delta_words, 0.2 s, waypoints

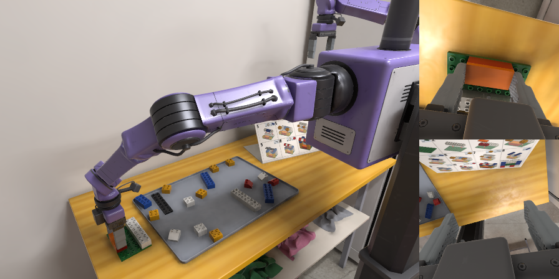R 471 165 1190, 0 100 0, 88 0 47, 94. L -289 600 598, 0 100 0, -61 0 79, 63. Base. Camera 640, -1 43 90, 100 2 0

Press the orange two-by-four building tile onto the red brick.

R left 1 tipaway 0 L down 1 open 14 B500500500
